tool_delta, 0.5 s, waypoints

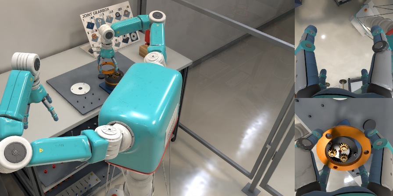R -170 939 1393, 0 100 0, 55 0 84, 107, tips 0 -60 124, 59 0 124, 0 60 125, -60 0 124. L -351 743 777, 0 100 0, 33 0 94, 126, tips 0 73 123, 73 0 123, 0 -73 123, -73 0 123. Base. Camera 1947, 4 64 77, 100 -6 0

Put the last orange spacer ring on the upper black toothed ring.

R468518523500499504485t500508501i486500501m500487501r514500501 L500500500500500500500 B500500500
